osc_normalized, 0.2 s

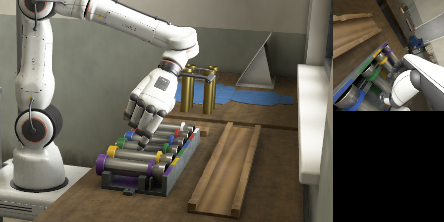R 390 -33 68, -35 8 -93, 1 -100 -9, 33, tips 21 29 177, 21 105 178, 9 62 105, -14 57 94, -30 55 85. Camera 750 -1450 495, -20 95 -23, 97 22 5

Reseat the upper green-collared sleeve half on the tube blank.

[-0.005, -0.002, -0.037, 0.000, 0.000, 0.000, 0.53, 0.000, 0.000, 0.000, 0.000, 0.000, 0.000, 0.000, 0.000, 0.000, 0.000, 0.000, 0.000, 0.000, 0.000, 0.000]
